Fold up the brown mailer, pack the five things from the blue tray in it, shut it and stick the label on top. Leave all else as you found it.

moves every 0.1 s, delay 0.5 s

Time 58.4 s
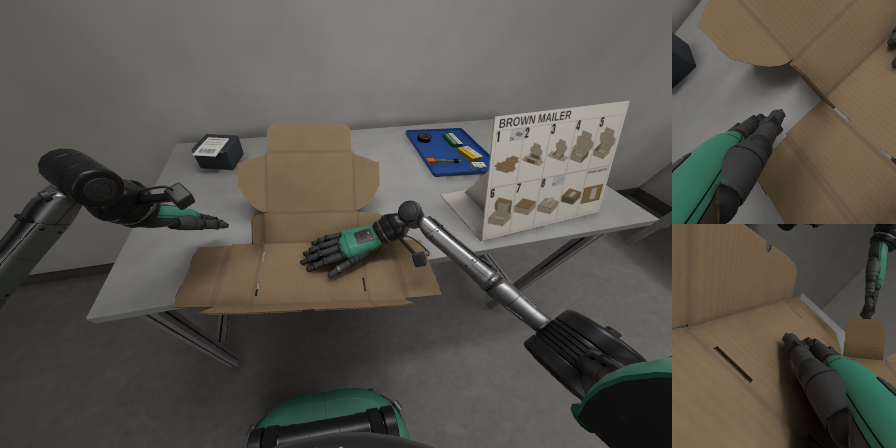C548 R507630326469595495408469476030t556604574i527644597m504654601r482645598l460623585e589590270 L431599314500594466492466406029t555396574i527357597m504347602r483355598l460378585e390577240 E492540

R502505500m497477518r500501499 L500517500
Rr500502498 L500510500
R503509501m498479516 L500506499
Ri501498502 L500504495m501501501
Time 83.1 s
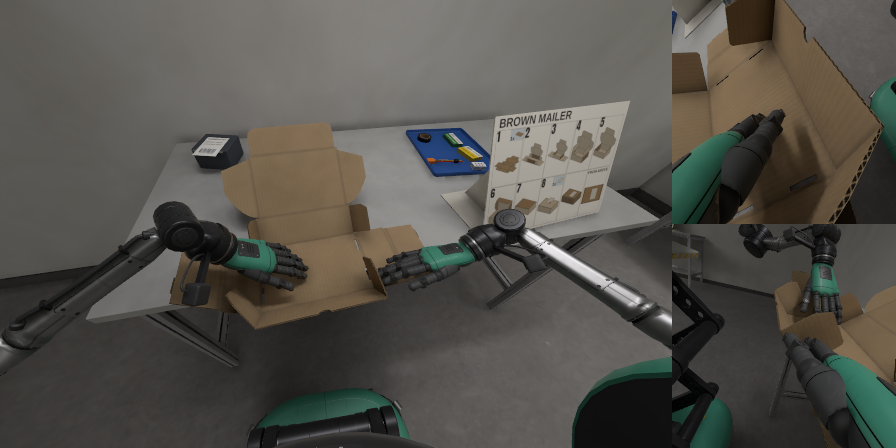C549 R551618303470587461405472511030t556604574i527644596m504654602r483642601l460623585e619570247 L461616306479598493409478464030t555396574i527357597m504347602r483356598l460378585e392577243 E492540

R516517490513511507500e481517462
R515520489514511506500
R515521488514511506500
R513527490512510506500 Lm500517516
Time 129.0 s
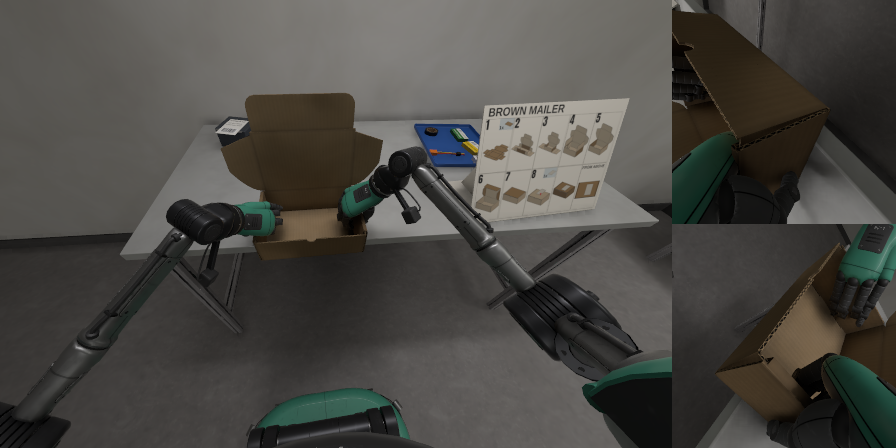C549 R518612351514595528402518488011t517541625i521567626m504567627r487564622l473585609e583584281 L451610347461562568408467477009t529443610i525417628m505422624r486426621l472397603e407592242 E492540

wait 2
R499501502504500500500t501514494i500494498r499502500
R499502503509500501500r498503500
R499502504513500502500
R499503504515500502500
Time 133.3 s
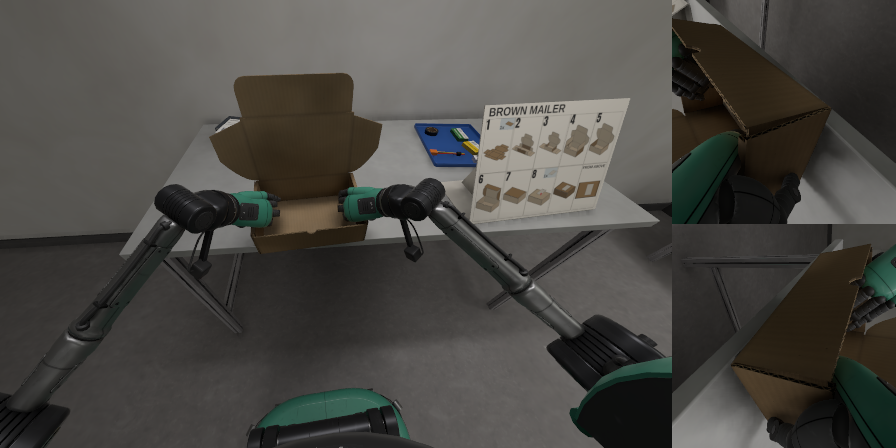C549 R517605355506567574401515494007t519542623i522564626m504563626r487562622l473586609e595587266 L451602347461561568408467477008t530445612i524419628m505426623r486431620l472397603e406590245 E492540

R500500500 B502501500
B506502499
L500500500 B512504499
B519506498
B525508498
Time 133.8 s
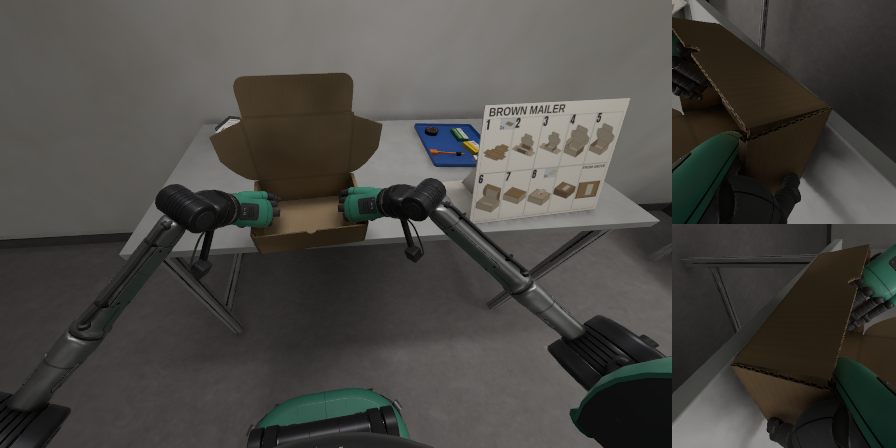C549 R517605355506567574401515494007t519542623i522564626m504563626r487562622l473586609e595587266 L451602347460561568409467477008t530445612i524419629m505425623r486431620l472397603e406590245 E492540

B530510497
B534512497
B537513496
B540513496
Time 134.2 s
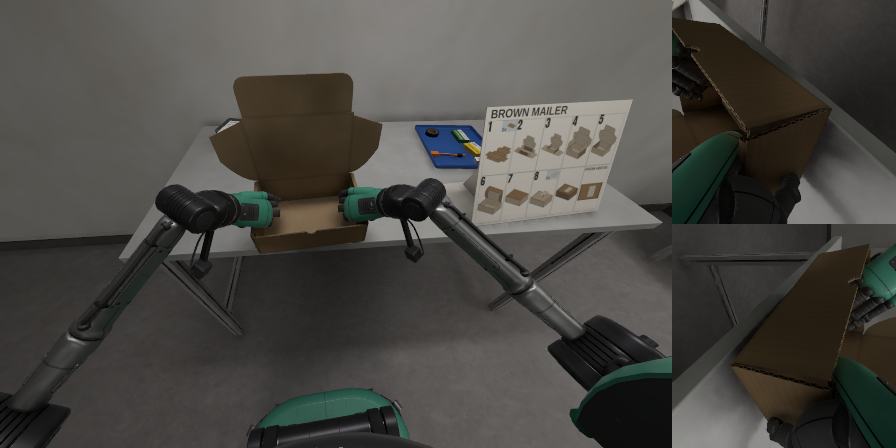C548 R517605355506567574401515494007t519542623i522564626m504563626r487562622l473586609e595587267 L451602347460561568409466477008t530445612i524419629m505425623r486431620l472397603e406590245 E492540

B541514496
B540514496
B539513496
B537512496
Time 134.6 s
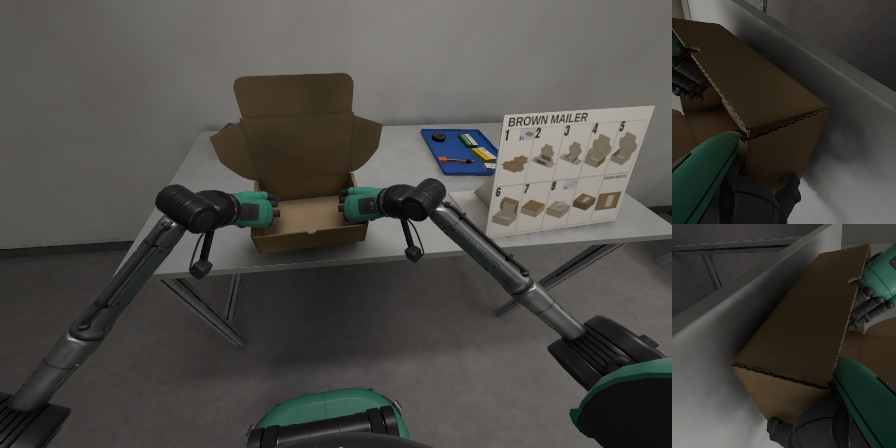C549 R517605355506567574401515494007t519542623i522564626m504563626r487562622l473586609e595587266 L451602347460561568409466477008t530445612i524419629m505425623r486431620l472397603e406590245 E492540

B533511497
B528510497
B523508498
B517506498
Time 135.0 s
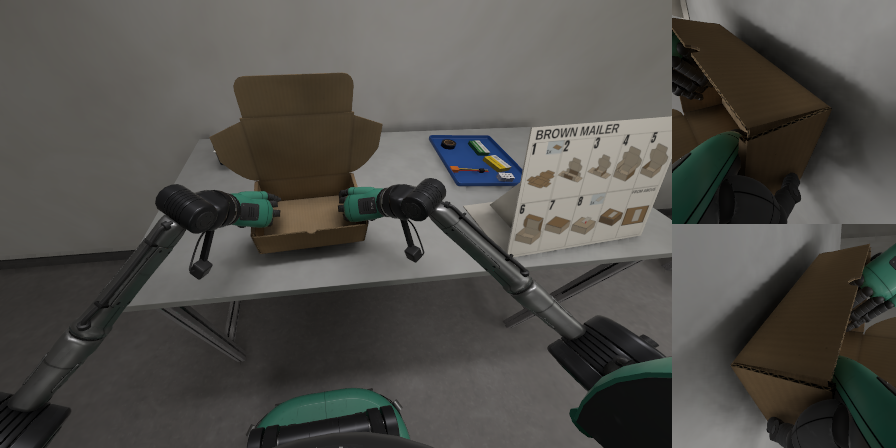C549 R517605355506567574401515494007t519542623i522564626m504563626r487562622l473586609e596587264 L451603347460562568409467477008t530445612i524419629m505425623r486431620l472397603e407590242 E492540

B510503499
hold
hold
hold
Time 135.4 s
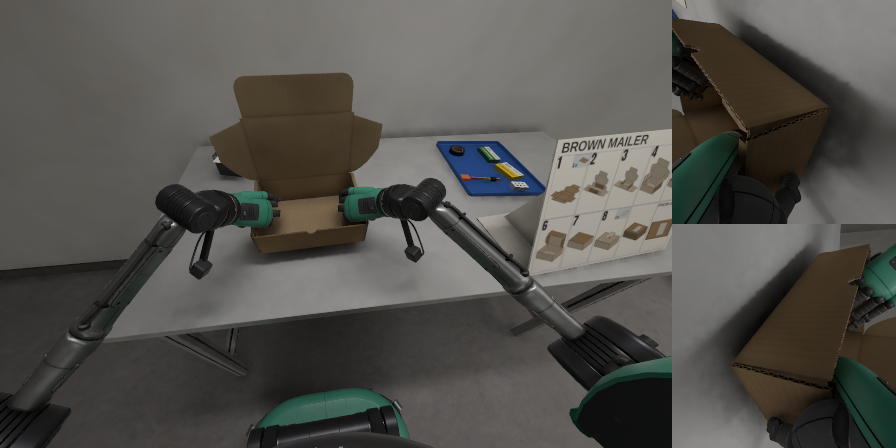C549 R517605355506567574401515494007t519542623i522564626m504563626r487562622l473586609e596587265 L451603347460562568409467477008t530445612i524419629m505425623r486431620l472397603e407590243 E492540

hold
hold
R498504509500502500500 L497502511500501500500
R496507516500504500500 L495505520500502500500
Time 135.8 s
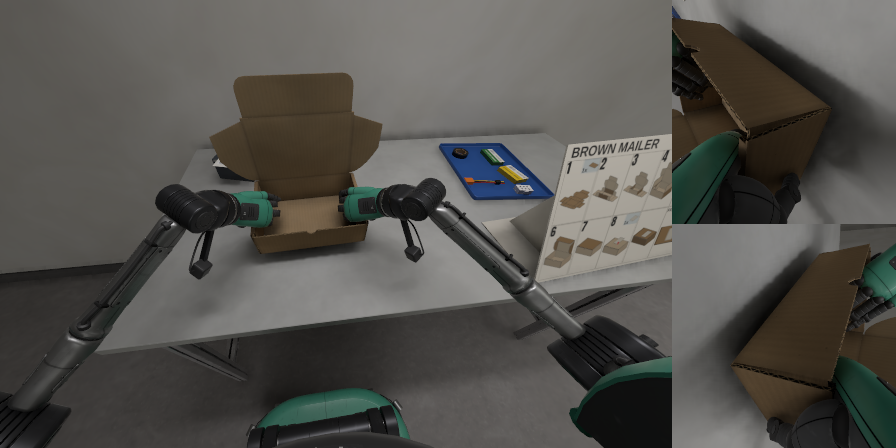C549 R517605355506567574401515494007t519542623i522564626m504563626r487562622l473586609e595587266 L451603347460562568409467477008t530445612i524419629m505425623r486431620l472397603e406590244 E492540

R496511515500504500500 L495509521501502500500
R498513509500503500500r500499499 L496513515
R500513504 L498513508
R501510501r501498499 L499511502
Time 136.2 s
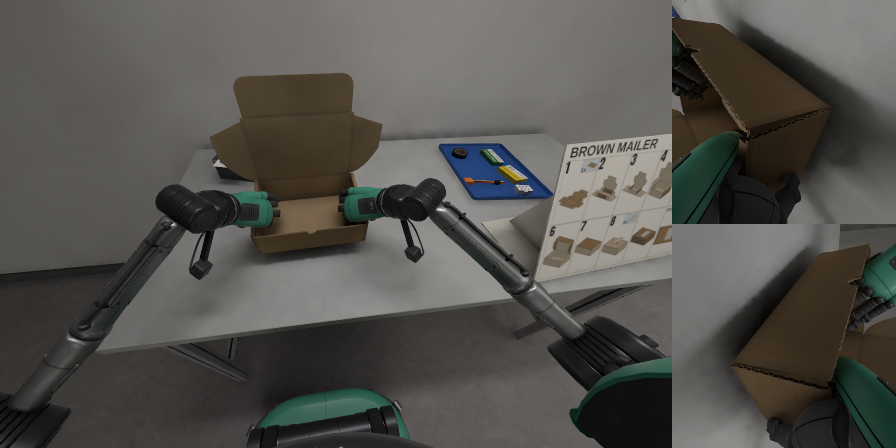C549 R517605355506567574401515494007t519542623i522564626m504563626r487562622l473586609e595587266 L451603347461561568409466477008t530445612i524419629m505426623r486431620l472397603e407590244 E492540

R501506500r501496499 L499507499
R501504499500501499500 L499504499
R501503500501501499500
R501503500
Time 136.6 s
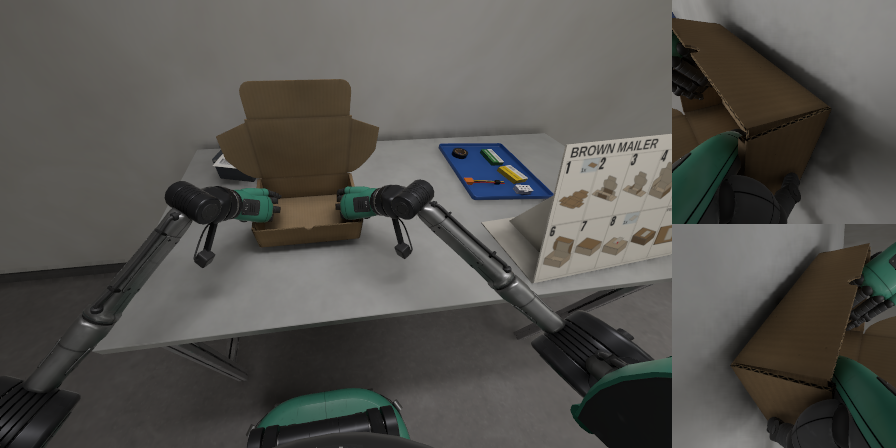C549 R516610360508567574401514498007t519542623i522564626m504563626r487562622l473586609e591589268 L449607355463561570408466480008t530445612i524419629m505425623r486431620l472397603e408589248 E492540

L499502499500500500500
hold
hold
Rt500505499i500498500m500497499r500499500 L499503500500500500500t500493495i500502500m500503499r500503499
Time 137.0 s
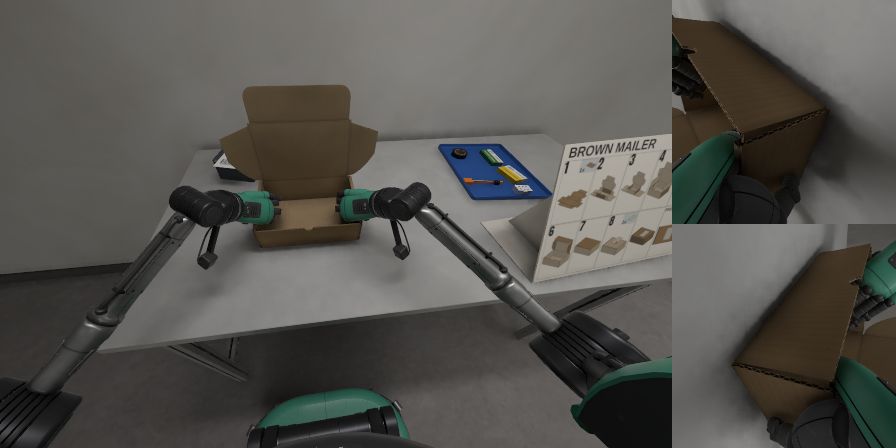C549 R516612361509568573401515499007t519542623i522564626m504563626r488562622l473586609e590589269 L449609356463561570408467480008t529445612i524419628m505425623r486430620l472397603e408590248 E492540

Rt500502500i500499500m500499500r500499500 Lt500498499i500501500m500501500r500501500l500499500
Rt500499500i500501500m500501500r500501500 Lt500501500i500499500m500499500r500499500
Rt500499500i500501500m500501500l500502500 Lt500501500m500499500r500499500
Rt500498500i500502500m500502500r500502500 Lt500502500i500500501m500498500r500498500l500498499
Rt500497500i500502500m500502500r500502500l501501500 Lt500502500i500500501m500498500r500498500
Rt499491500i500505500m500505500r500506500l500505499 Lt496517507i499489499m500493501r500493501
Rt498481500i500510499m500509499r500509500l500509498 Lt492532511i499480496m500488502r500486501l501500500
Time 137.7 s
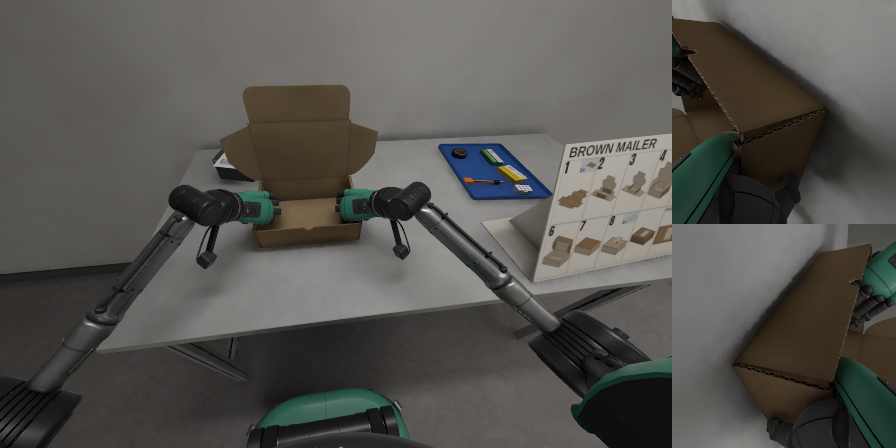C549 R516612361509568572401515499007t519542624i522564626m504564626r488562622l473586609e590589269 L449609356463561570408467481008t529445612i524419628m505425623r486430620l472397603e408590248 E492540

Rt497476499i499510499m500510499r500510500l499509497 Lt490540511i498477495m499490502
Rt497478499i499505500m500505500l500504499 Lt492530506i497478493m499494501r501492500
Rt498489500i499500500m500501500l500499500 Lt494519502i497482493r501494500
Rt499501501i500498500l500499501 Lt496509500i498487494m500499500
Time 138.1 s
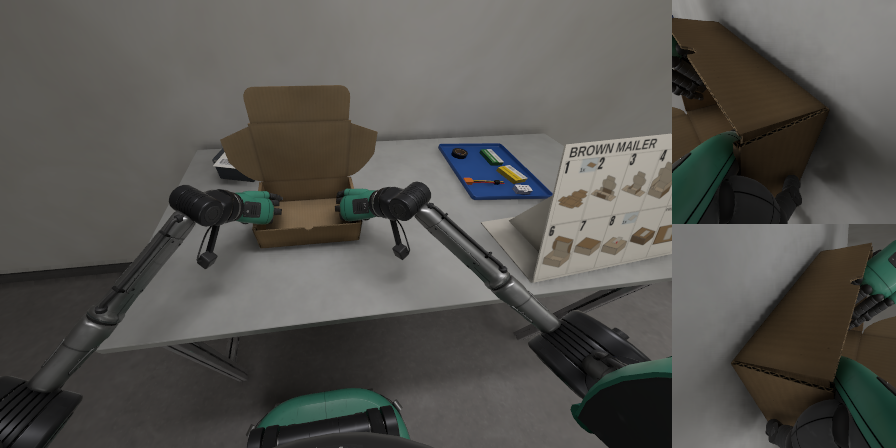C549 R516612361510568573401515499012t519539624i522567626m504566626r488565622l473587609e590589269 L449609356463562570408467480012t529448612i524418629m505423623r486428620l471395602e408590248 E492540

Rt500506501l500497501 Lt497505500i499497499
Rl500496502 Li501506503
Rt500503500 Li501508504
Rl500496501 Ll501501501
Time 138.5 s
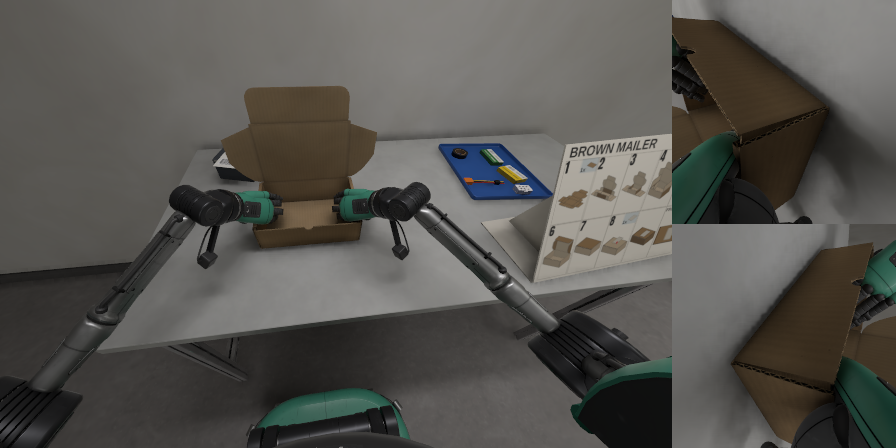C549 R516612361510568573401515500046t516516623i521577625m504576625r488575622l473595607e590589269 L449609356463562569408467480068t519486625i522396625m504411625r486414621l471395602e408590248 E492540

Rl500496501 Li501504502l501502501
Rl500497500 Ll500503502
hold
Rl500498500 Li500499500l500503502
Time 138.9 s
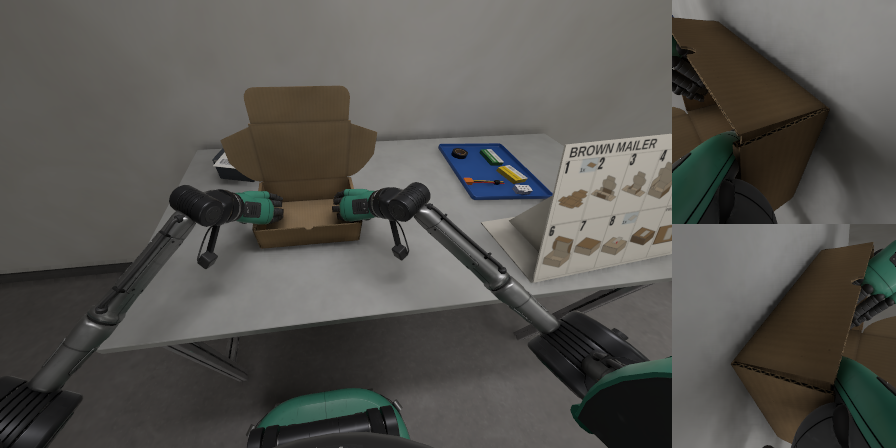C549 R516612361510568573401515500043t515517624i521575625m504575625r488576622l472593608e590589269 L449609356463562569408467480082t515496625i520387621m504411625r487410621l471395602e408590248 E492540

Rl500496500 Ll500503502
Ll500504502
Rl500495500 Ll500503502
Rl500495500 Ll500503501
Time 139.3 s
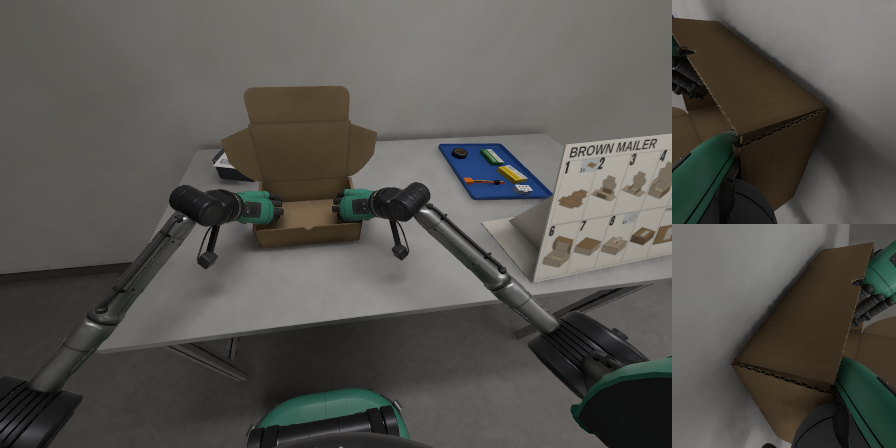C549 R516612361510568573401515500042t515518624i521575625m504575625r488576622l472587609e590589269 L449609356463562569408467480078t515496625i521395624m504411625r487410621l472397603e408590248 E492540

Rl500495500 Ll500503501
Ll500503501
Rl500499500 Ll500502501
Ll500502501
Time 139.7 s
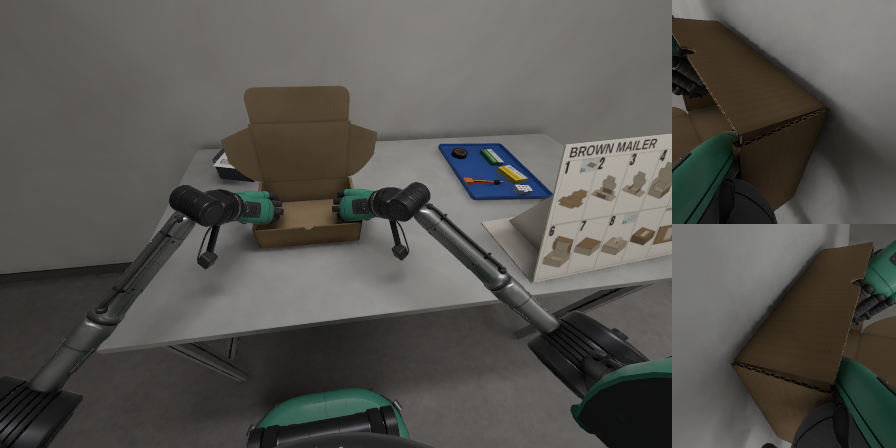C549 R516612361510568573401515500042t515518624i521575625m504575625r488576622l473583609e590589269 L449609356463562569408467480078t515496625i521395624m504411625r487410621l472402606e408590248 E492540

hold
hold
hold
hold
hold
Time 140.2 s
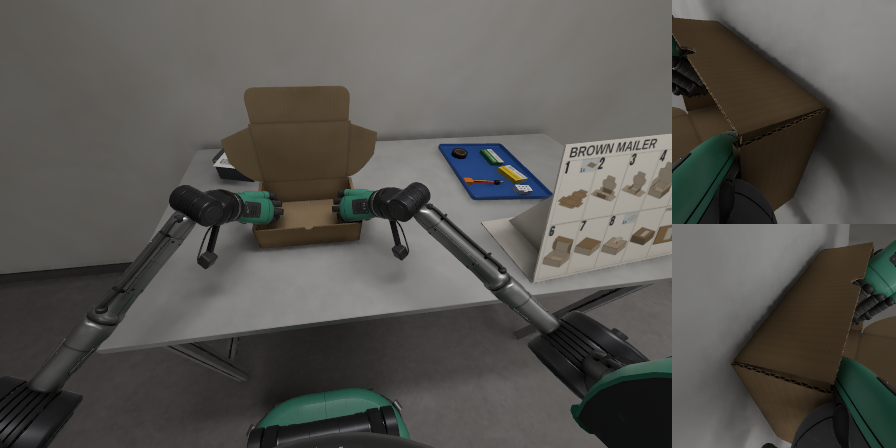C549 R516612361510568573401515500042t515518624i521575625m504575625r488576622l472578609e590589269 L449609356463562569408467480078t515496625i521395625m504411625r487410621l472406607e408590248 E492540

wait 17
R500500499 L499499499
R500488498500499501500 L500487500
R500472497 L501473500
R500457496500499501500 L501459498
R501452494499500501500 L498454493500499499500i501500500
R506456491496504503500 L490458484498495496500i500501500e494493503
R511466487493508506500 L482467476497491494500i500502501
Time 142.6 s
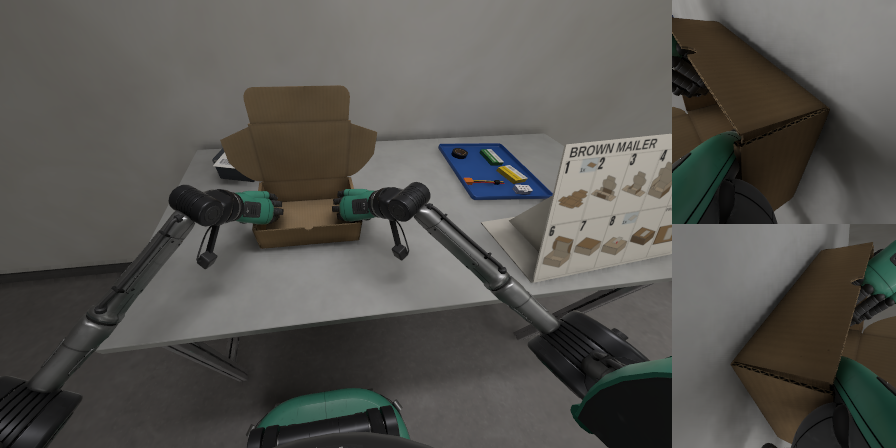C549 R516611361510568573401516500042t515518624i521575625m504575625r488576622l472578609e590589268 L449609355463562569408466480078t515496625i521395625m504411625r487410621l472408608e408590248 E492540

R515479486491511509500e505501494 L476481471496488491500i500502500
R517490485490512510500 L472493469495486490500i500501500
R518494486490513509500 L471498468494485490500i500503500
R518494486490513509500 L470497468494485490500i500504500
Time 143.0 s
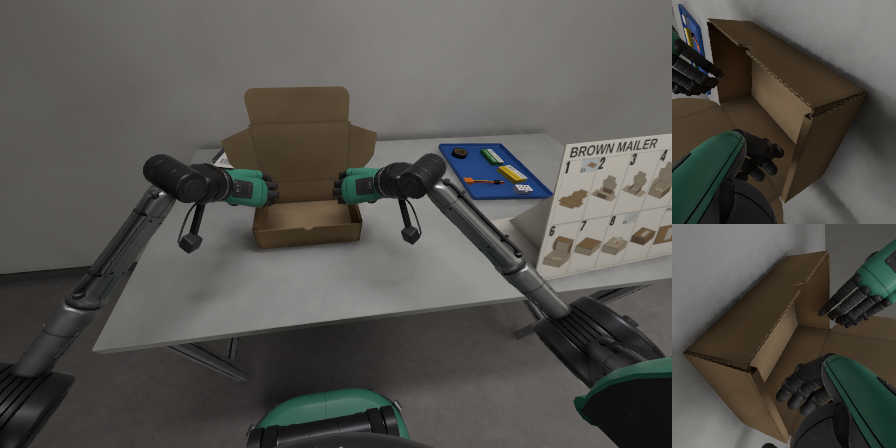C549 R516594359509569572401514499042t515518624i521575625m504575625r488576622l472578609e591586273 L448592354463562569408468479078t515496625i521396625m504410625r487410621l472408608e406586252 E492540

R519495487490512509500 L469497468495485490500i500504500
R519496487489512510500 L469498468495485489500i500504500e494504469
R518495487489512510500 L470499467494485489500i500504500
R517494487490512509500 L470500467494485490500i500504500
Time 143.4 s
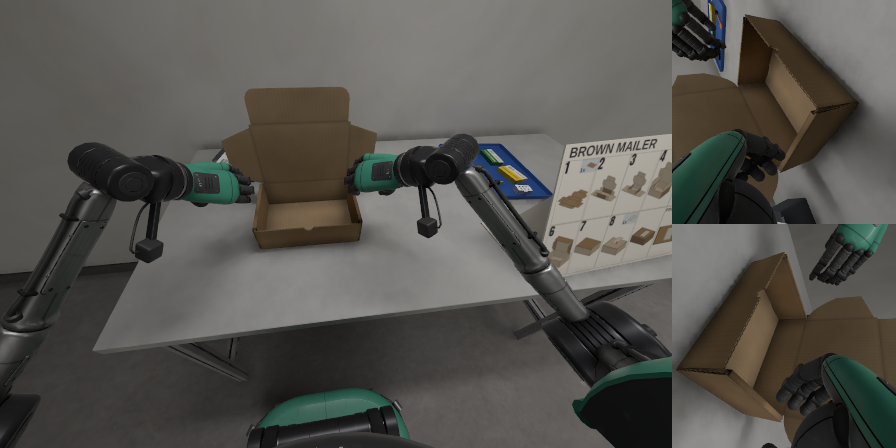C549 R523586352510579560401502514042t515518624i521575625m504575625r488576622l472578609e594585271 L438585341460571559409478465076t515496625i521400626m504410625r487410621l472408608e401586245 E492540

R518494486490512509500 L469499468494485490500i500504500
R518495486489513509500 L468499469494485490500
R518496486489513509500 L468499469494485490500e509507476
R518496487490512509500 L469499468494485490500e512509478
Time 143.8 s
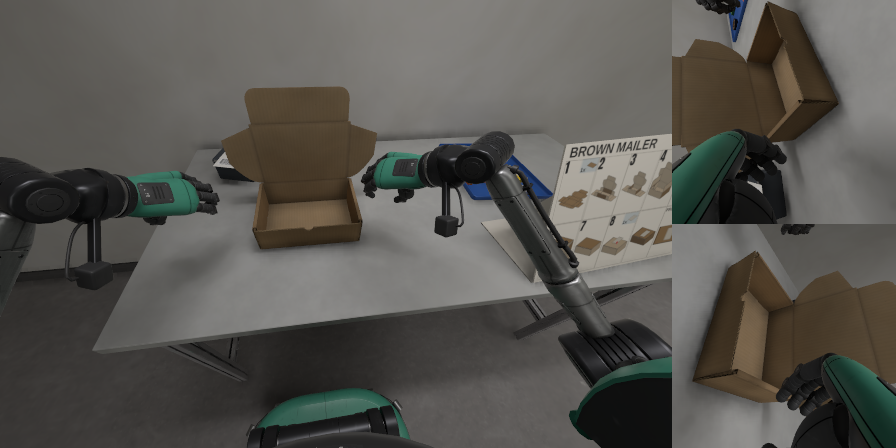C549 R531584346507589546406491532042t515518624i521575625m504575625r488576622l472578609e597586266 L425584327462581545416489447073t515496625i521405626m504410625r487410621l472408608e397586232 E492540

R518496487490512510500 L470499467494484489500
R518497487490512509500e498507487 L469498467494484489500
R516497489490511508500 L468498468494485490500
R512498491492508506500 L467499469494485490500
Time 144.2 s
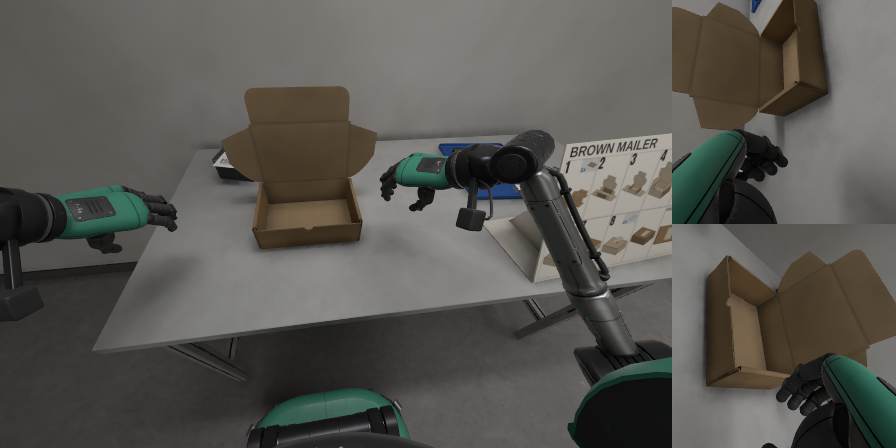C549 R538582339501595531415485551042t515518624i521575625m504575625r488576622l472578609e600587260 L413583313466589531428497431071t515496625i521410626m504410625r487410621l472408608e397588220 E492540

R507498495496505504500 L467500468494485490500e499496480
L467501467494485489500e494489472
L467500466494485489500e494486471
L468499467495486490500e495485472
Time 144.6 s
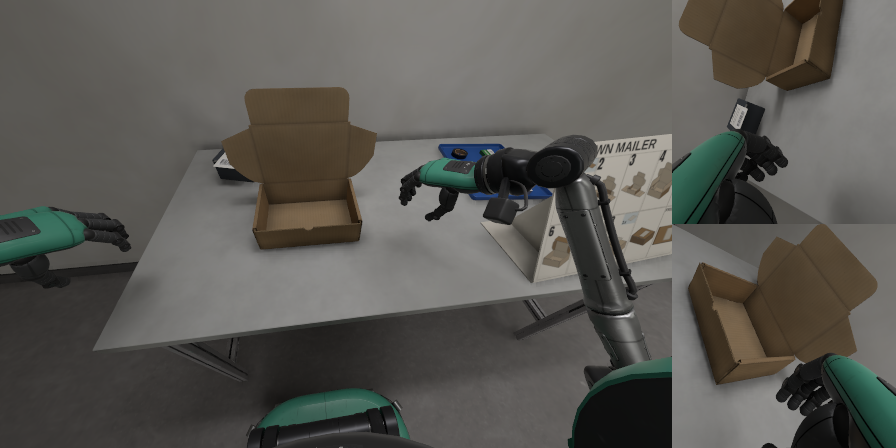C549 R545581333492598517428482567042t515518624i521575625m504575625r488576622l472578609e600589254 L400583299476595518444501417071t515496625i521410626m504410625r487410621l472408608e402592211 E492540

L472499471495487492500e495486476
L477499477496490493500e494486479
R500500500 L487499487497494496500e496489487
Le498495495
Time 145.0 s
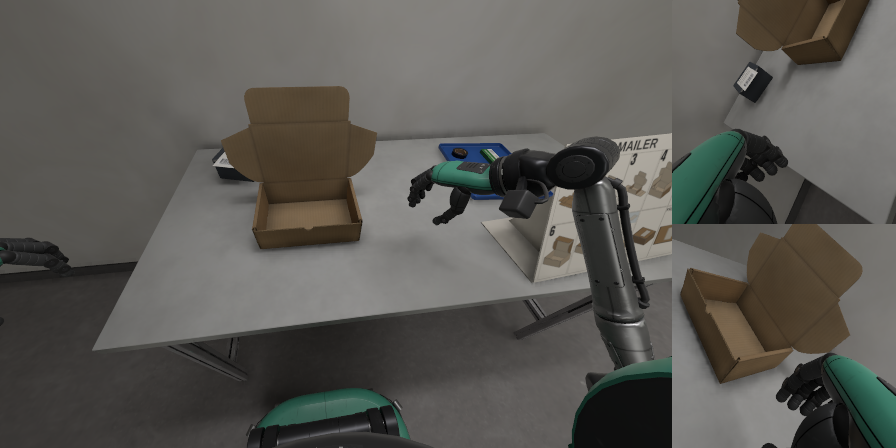C549 R548580331487598513433482572042t515518624i521575625m504575625r488576622l472578609e600590251 L387582284488599507463502407071t515496625i521410626m504410625r487410621l472408608e403590203 E492540

hold
L500500500500500500500
B500500499
B499497494
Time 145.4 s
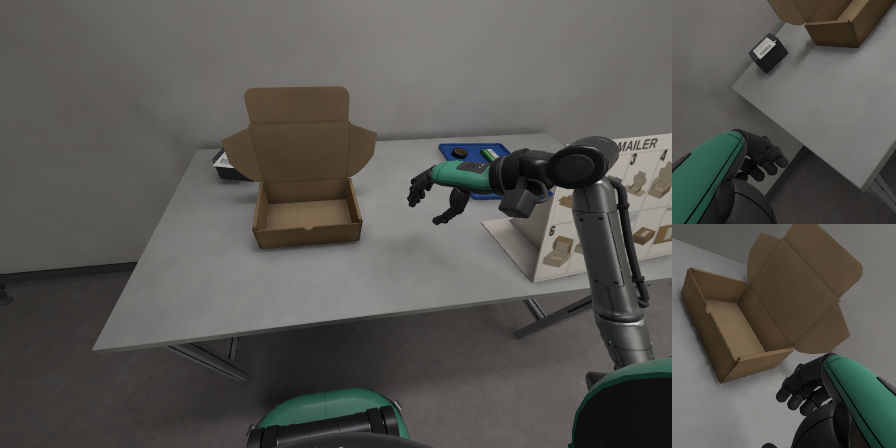C549 R548580331488598513433482572042t515518624i521575625m504575625r488576622l472578609e600590252 L377582273500600500480500402071t515496625i521410626m504410625r487410621l472408608e401584193 E492540

B498493483
L502499500 B496488471
B494483459
B492478449
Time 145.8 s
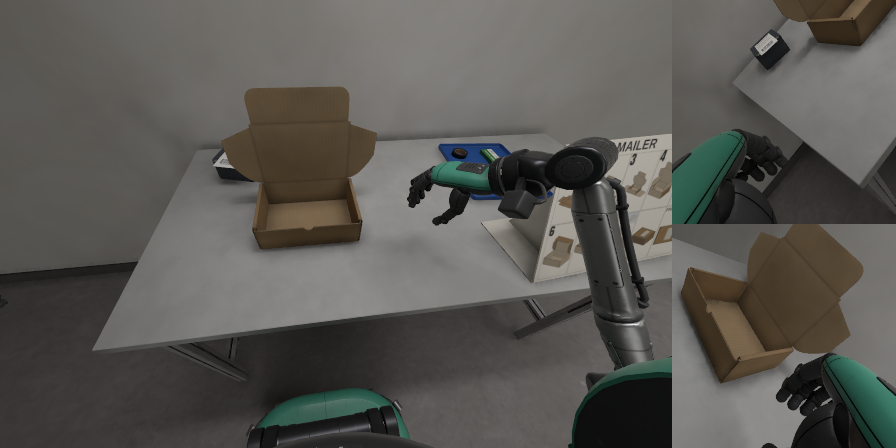C549 R548580331488598513433482572042t515518624i521575625m504575625r488576622l472578609e600590251 L376582273500600499481499402071t515496625i521410626m504410625r487410621l472408608e400583191 E492540

B491474439
B490472431
B489470426
B488468423
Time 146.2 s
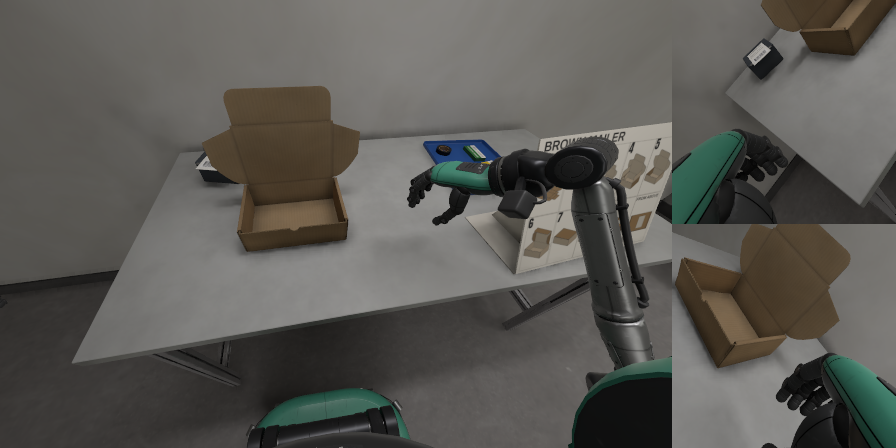C549 R548580331488598513433483572042t515518624i521575625m504575625r488576622l472578609e599590253 L376582273500600499480500402071t515496625i521410626m504410625r487410621l472408608e400583190 E492540

B488467421
B488467421
B488468424
B489470429
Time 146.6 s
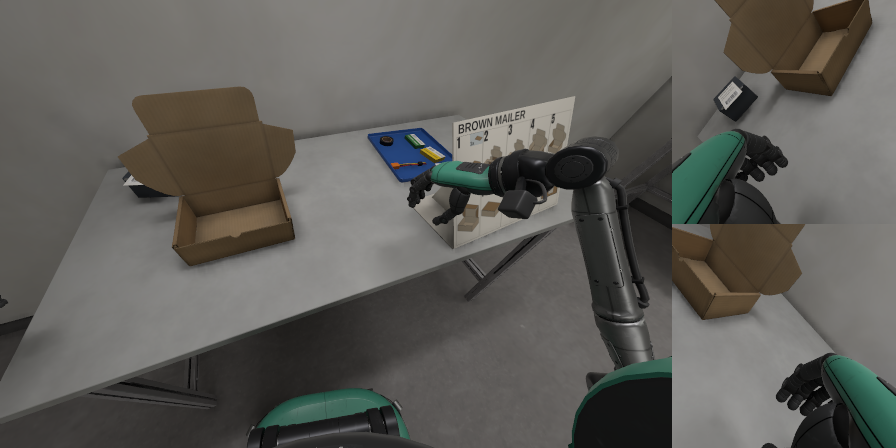C549 R548580331488598513433482572042t515518624i521575625m504575625r488576622l472578609e597590254 L376582273500600499480499402071t515496625i521410626m504410625r487410621l472408608e399583189 E492540

B490474435
B491477444
B493481454
B496485465
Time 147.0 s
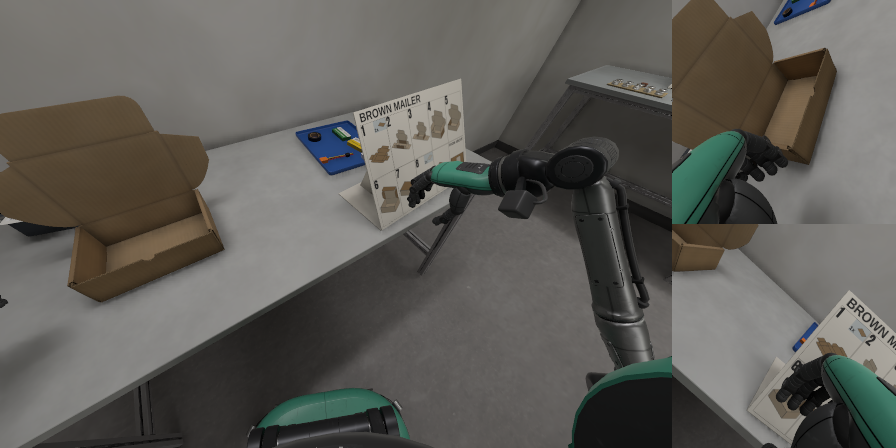C549 R547581331488598513433482572042t515518624i521575625m504575625r488576622l472578609e597590254 L376582273500600499480499402071t515496625i521410626m504410625r487410621l472408608e399583188 E492540

B497491477
B499496489
B502499495
B508499493
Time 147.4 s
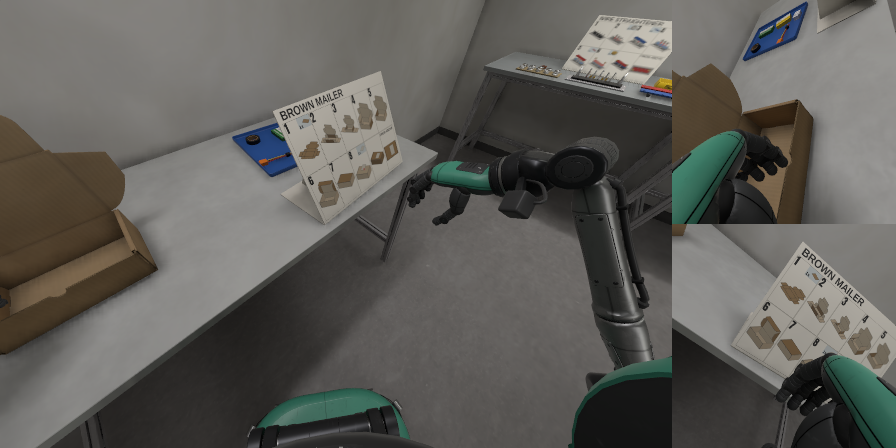C549 R547580331488598513433482572042t515518624i521575625m504575625r488576622l472578609e598590253 L376582273500600499480499402071t515496625i521410626m504410625r487410621l472408608e399583190 E492540

B515499487
R501501503499500500500 B521499481
B526499475
B532498470
